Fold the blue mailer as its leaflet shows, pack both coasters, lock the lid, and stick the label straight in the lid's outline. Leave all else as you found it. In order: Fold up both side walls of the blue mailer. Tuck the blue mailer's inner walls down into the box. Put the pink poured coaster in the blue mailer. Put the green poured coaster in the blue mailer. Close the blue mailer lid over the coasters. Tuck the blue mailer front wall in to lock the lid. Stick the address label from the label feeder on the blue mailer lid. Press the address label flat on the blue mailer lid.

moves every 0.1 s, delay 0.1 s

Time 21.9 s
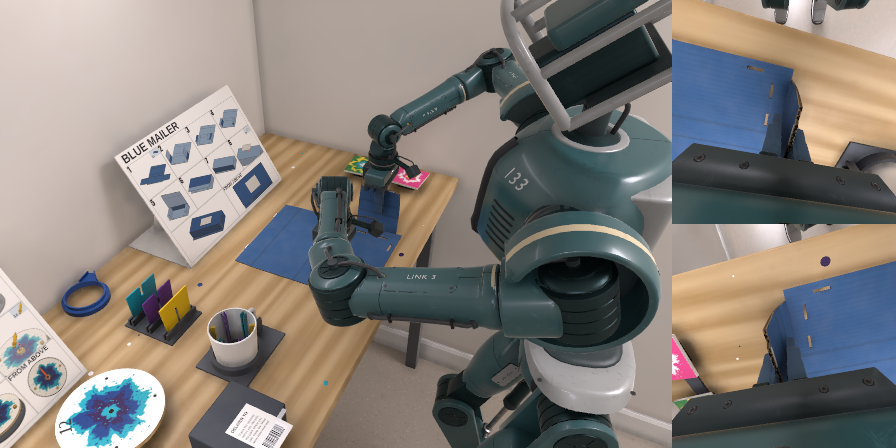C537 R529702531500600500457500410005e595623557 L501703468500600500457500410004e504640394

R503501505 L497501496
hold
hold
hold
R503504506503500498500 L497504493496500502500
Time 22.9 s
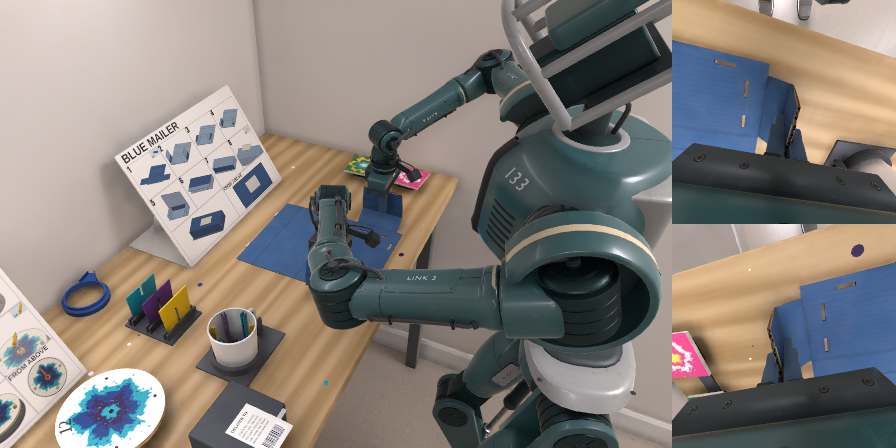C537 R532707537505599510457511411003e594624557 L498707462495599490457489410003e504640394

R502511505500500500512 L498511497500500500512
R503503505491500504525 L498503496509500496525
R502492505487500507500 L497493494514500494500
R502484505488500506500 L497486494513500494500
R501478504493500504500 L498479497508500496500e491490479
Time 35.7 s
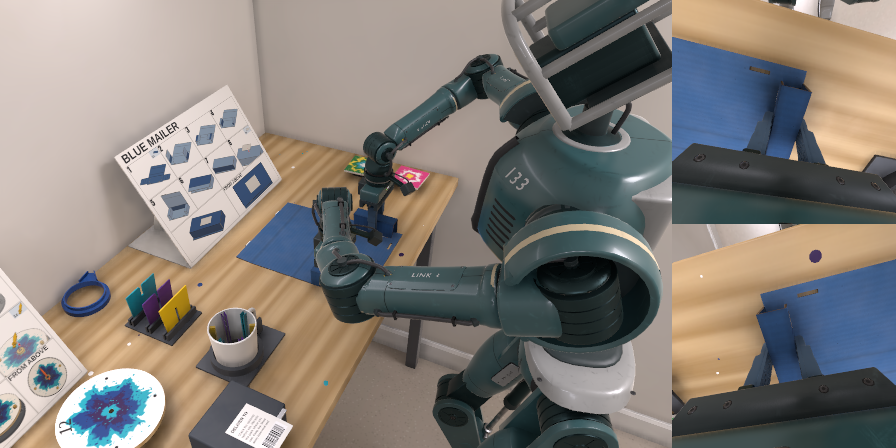C537 R525711526500600502455502411031e589626556 L501712474500600500456500410032e508643400

R499511497 L502512502
R500507498498500501514 L502508501501501499514
R500504498497500501511 L501505500501500499510
R500498500498500501514 L499498499501500500514
R500496500 L500496499
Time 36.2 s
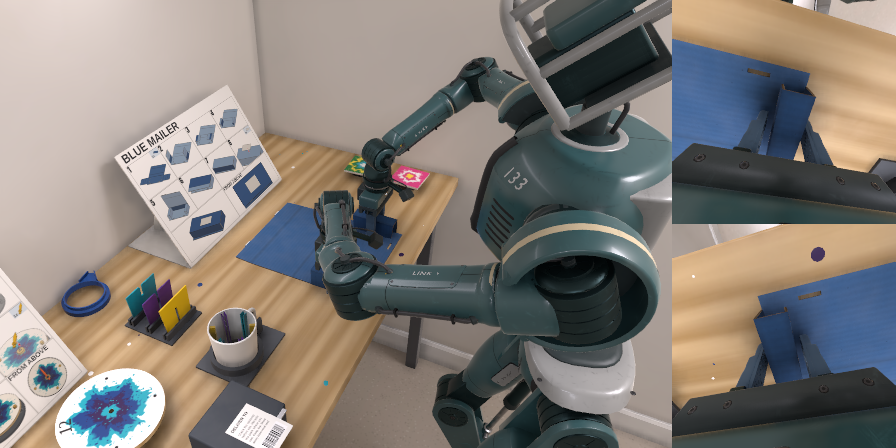C537 R525714526500600500456500410042e587628555 L501715474500600499456499410042e509644402

R500496501 L499496499
R500497501
L500499500
hold
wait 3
R500483500500508500514 L500483500
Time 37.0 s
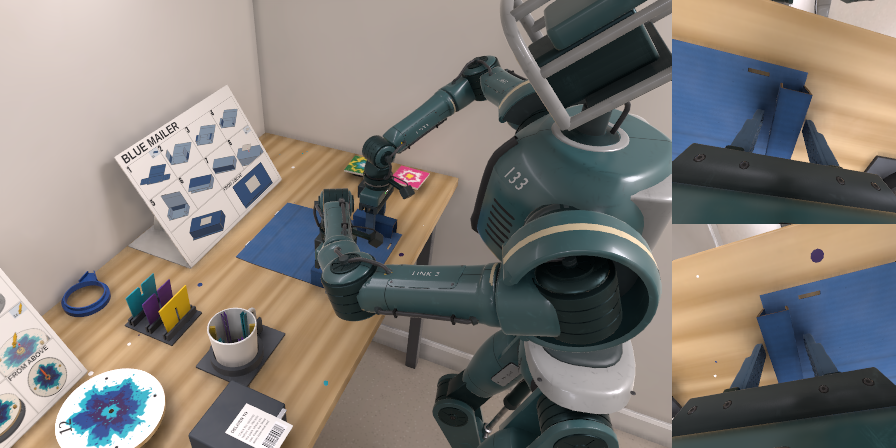C537 R526713526500600500456500410054e588627556 L501713474500600500456500410055e509644401

R500467500500515500540 L500466499501500500496e490482493
R499465501501519500540 L501462496507501500500e484482479
R500474502503519500540 L504470490513502501460
R503479507503519500537 L507483475517502501460
R506481514504519501500 L510495460517501501460
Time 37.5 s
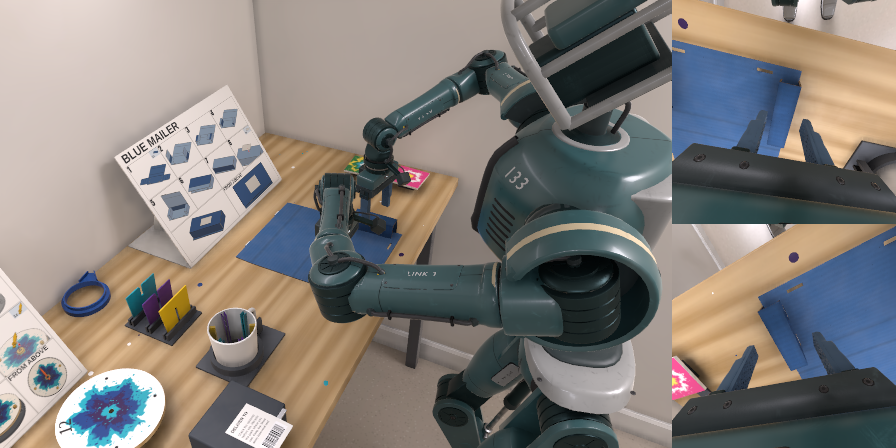C537 R526700527500600502435501424082e591624556 L502700472499600509454508411042e503638392

R510487520504519501500 L513503452517501501467
R512495525504518501500 L514505454517502501500
R514500528503518500500 L513504463517503500500
R514502528503518500500 L509502474516503500500
R514502528504519501500 L505501486510501500500
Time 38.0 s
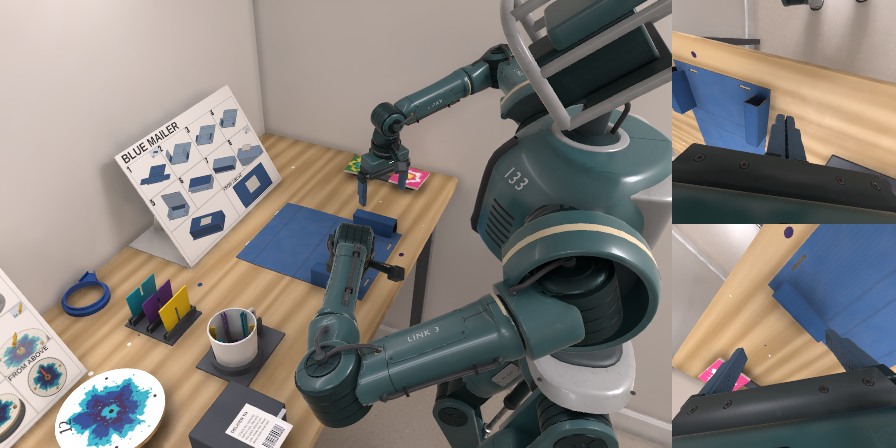C537 R531695537500600508414504450110e599621557 L508699451497592540451534420000e502645354

R514503528504519501500
R514503528504518501500
R514503527503518500500 L500501501500500500500
R514502527503519500500
R514502527504519501500
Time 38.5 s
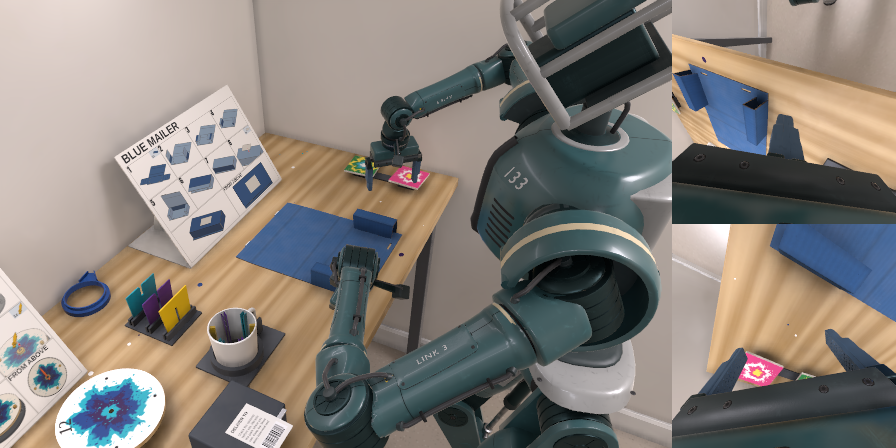C537 R538696552502599514402505482110e607619557 L509700447498588548450541423000e505646346

R514503528504518501500
R515503528504518501500
R514502527504518501500
R514502527504519500500
R514503527503518500500
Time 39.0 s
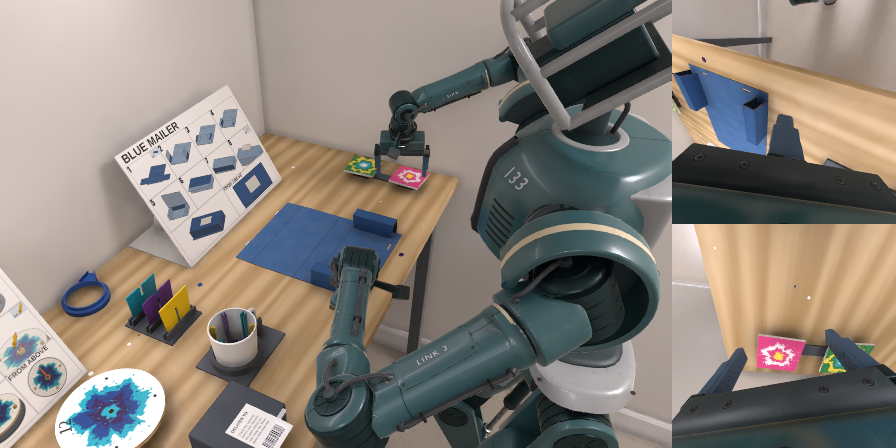C537 R546697566506598519401503516110e613617556 L510700447498587548450541423000e505647346

R514503526503518501500
R512502522504518501500
R509501516504518501500
R504500508503511500500
R501500503501504500500
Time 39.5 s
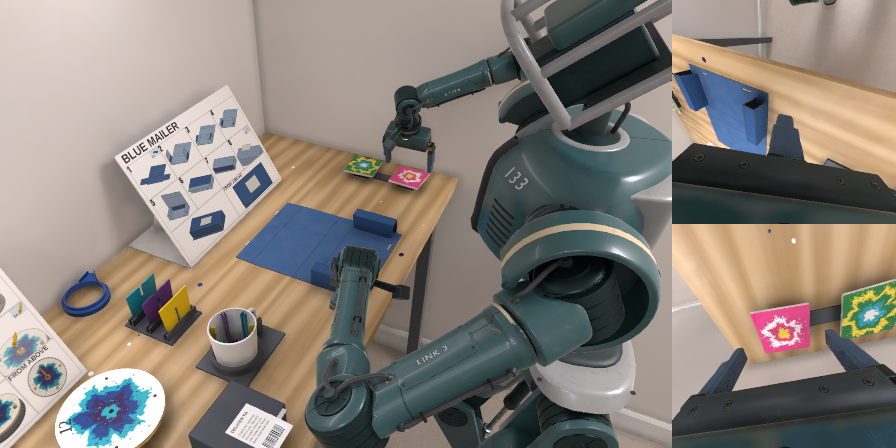C537 R552698578512597522412500548110e614616555 L510700447498587548450541423000e505647346

hold
hold
R501514501
R501526502
R500525501 L500500500
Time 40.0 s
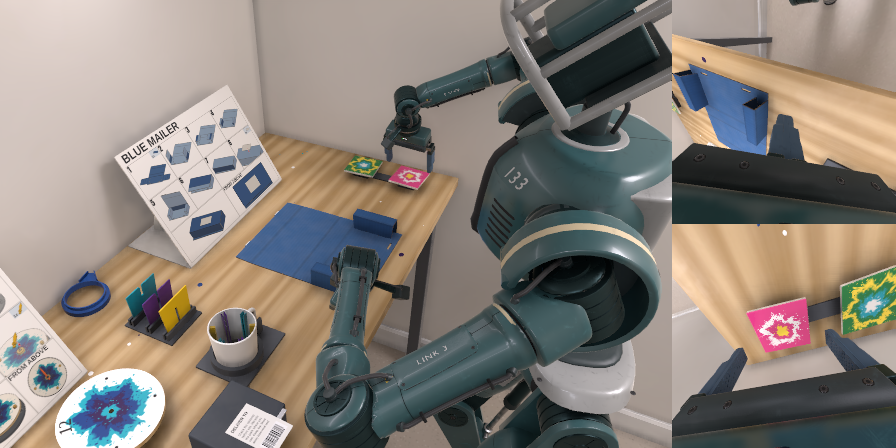C537 R552700579513597522414500551110e613617556 L510700447498587548450541423000e505646346

R499515500
R500510499
R501509500
R500505500500501500500
hold
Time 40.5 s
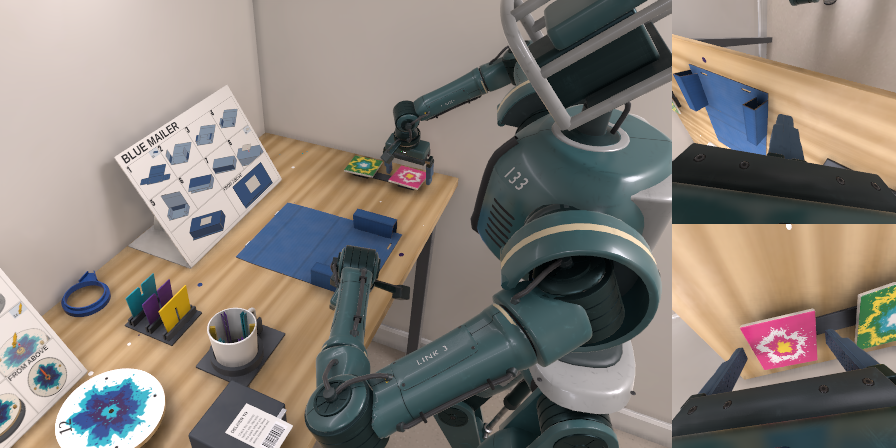C537 R553709579513597522414500551110e610619556 L510700447498587548450541423000e505646346

R499500500500500500500
R500500500500500500460
R500500500500500500460
R500500500500500500460
R500500500500500500460
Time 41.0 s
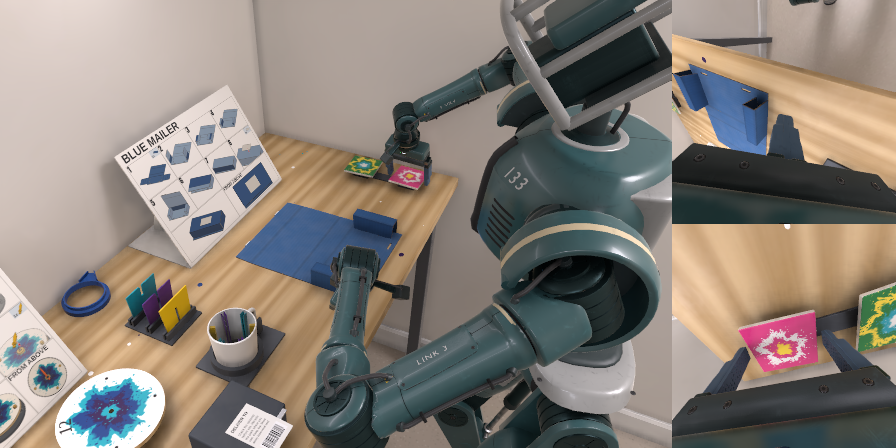C537 R553710579513597522414500552096e610619556 L510700447498587548450541423000e505646346

R500500500500500500460
R500500500500500500490
R500500500500500500490
R500500500500500500490
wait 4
R500484500500499500500
R498469497
R490467482500499500500
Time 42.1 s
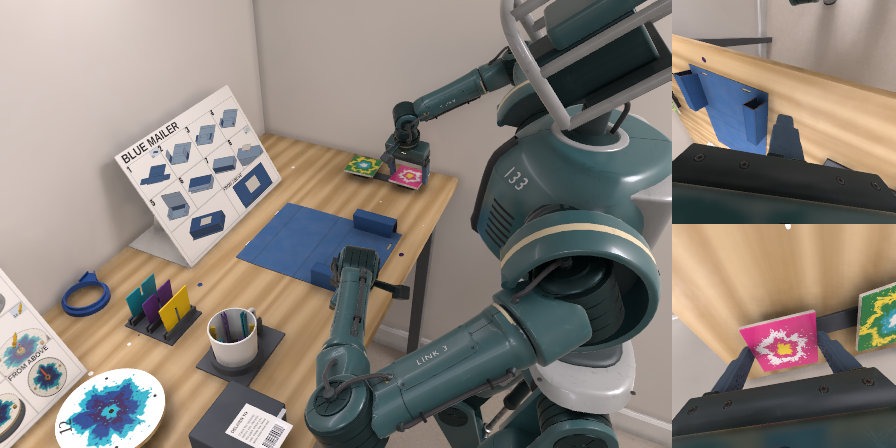C537 R552708579513597522414500551087e610618556 L509700447498588548450541423000e505647346

R483476465
R477488454500499500500
R476496451
R475500449499499500500e472509504
R475501449e467508502
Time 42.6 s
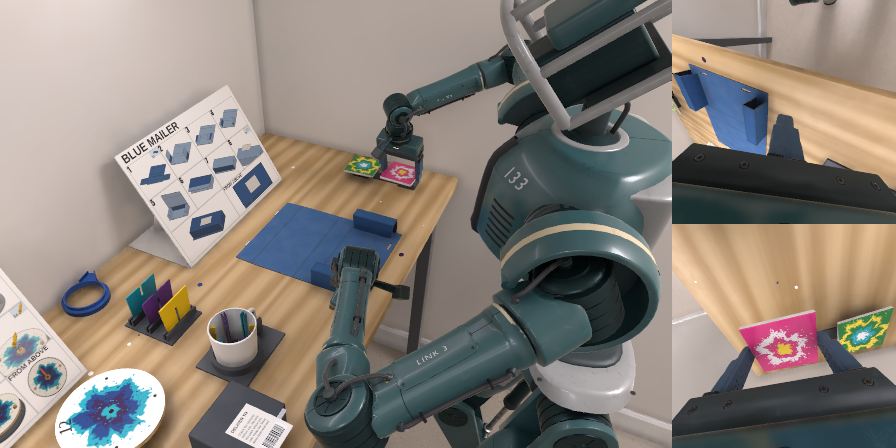C537 R544697562513597523413499550087e607619556 L510700447498587548450541423000e505646346

R475500449500499500500
R476500449500499500500
R475500449
R475500450499499500500
R476501449
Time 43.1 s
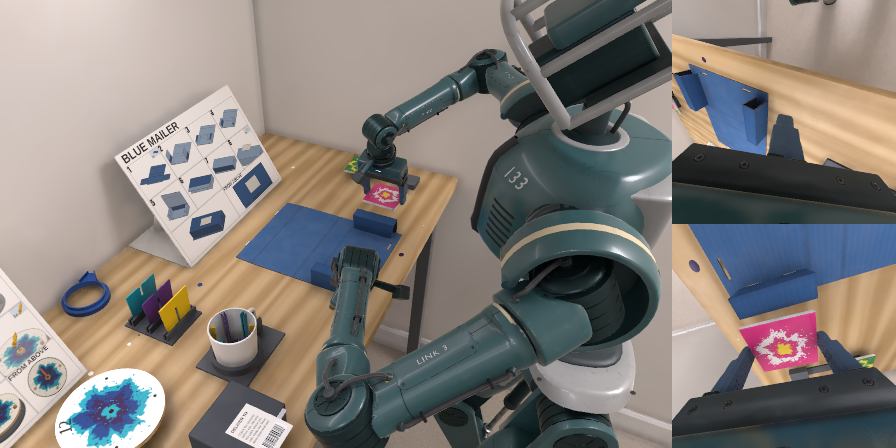C537 R531697535512597523412499548087e588624556 L510700447498588548450541423000e505646346

R476500449499499500500
R475500449500498500500e452509482
R475500450
R475500450500499500500
R476504451
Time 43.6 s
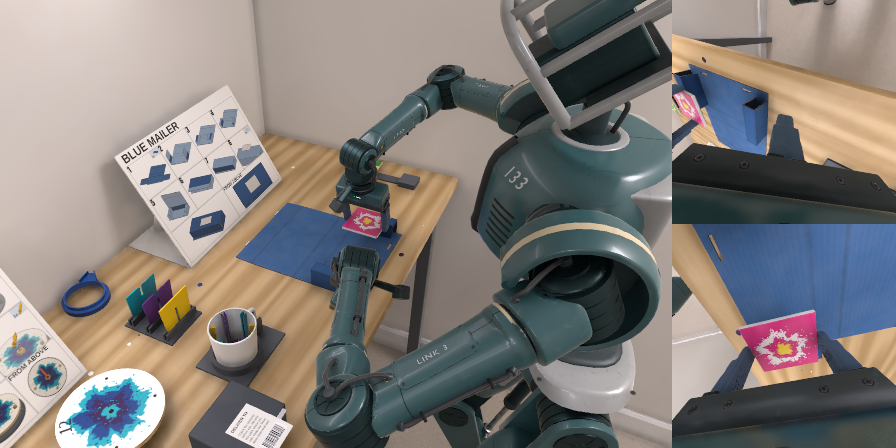C537 R518697509512596523411500546087e564630548 L510700447498588548450541423000e505646346

R480517459499499500500
R486531470
R493535484500499501500
R498530495500498501500
R500520500
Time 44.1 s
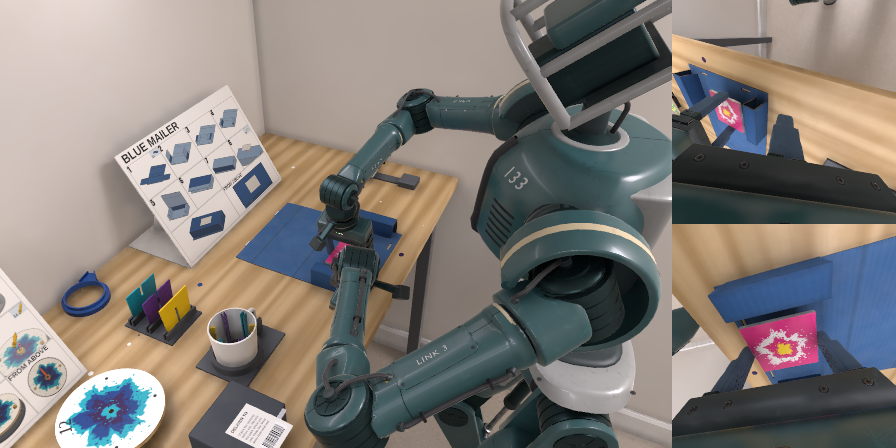C537 R509708490512597523411500545087e548639535 L509700447498588548450541423000e505646346

R501512501500500500515
R500505500
hold
hold
hold
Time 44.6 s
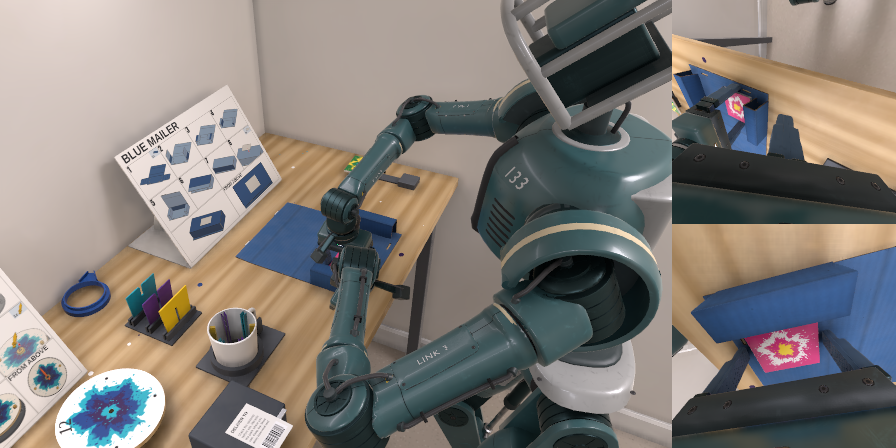C537 R509713490511597524410500544102e548641533 L510700447498587548450541423000e505646346

hold
R500485501500500500508
R500469503500499500500
R500460512
R503462524
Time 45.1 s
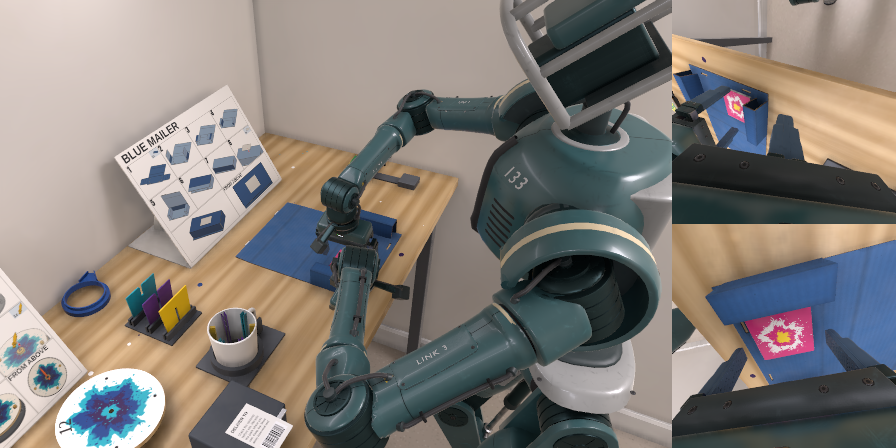C537 R509705491511597524410499543110e549639535 L510700447498587548450541423000e505646346

R504475538
R506490549500499499500
R506499554
R506501555
R506501555
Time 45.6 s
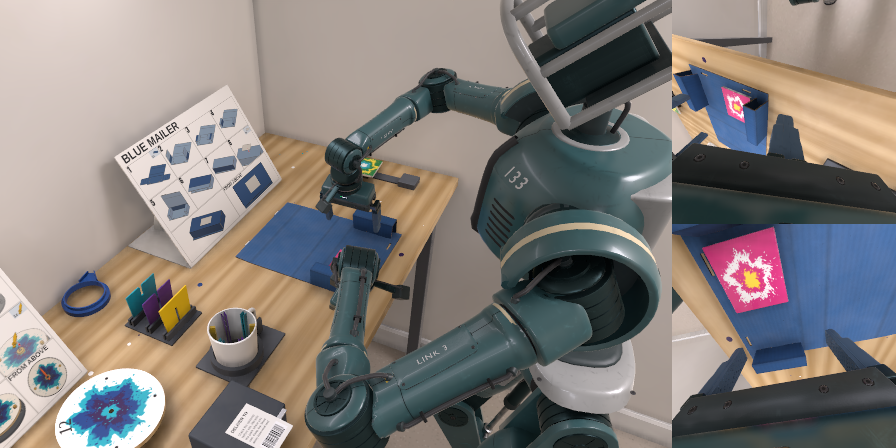C537 R511697514511597523410500543110e561631546 L510700447498587548450541423000e505646346

R507501556501499500500
R507501555
R507502555
R506502555500499500500
R506501555
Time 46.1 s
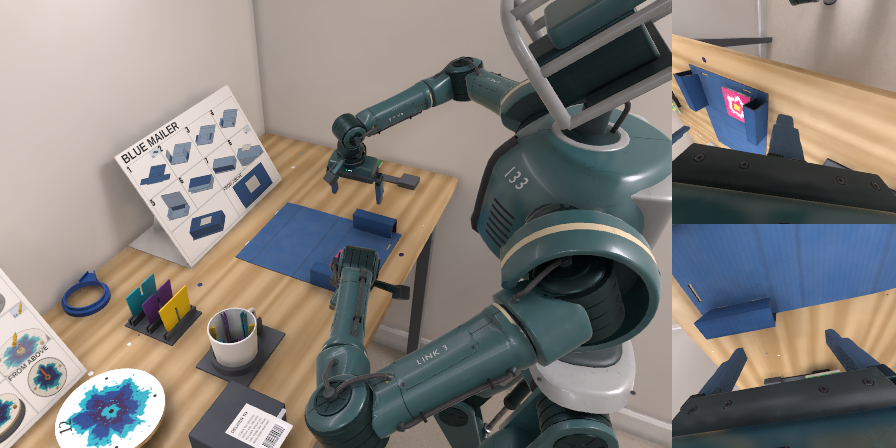C537 R515697543511597523409500542110e577627553 L510700447498587548450541423000e505646346

R506501554e517491505
R507501554
R506500555501499500500
R507501555
R506502555
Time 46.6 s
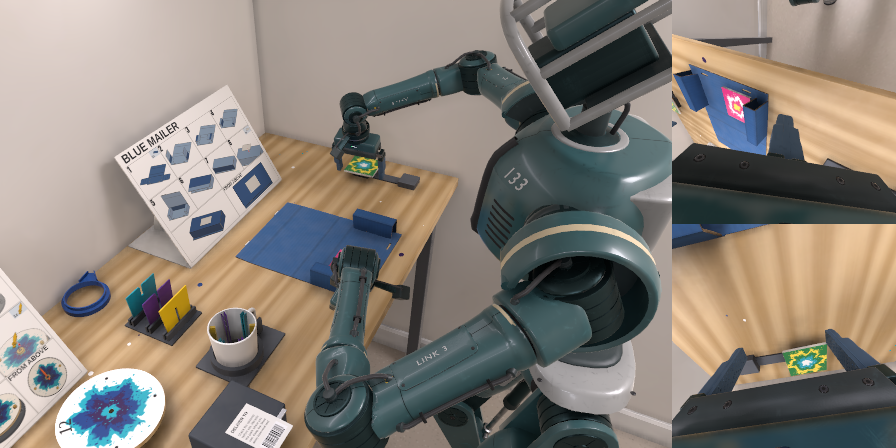C537 R518698571511597523409500540110e584624555 L510700447498587548450541423000e505647346

R506501553
R505501543501499500500
R503501531
R501500516
hold
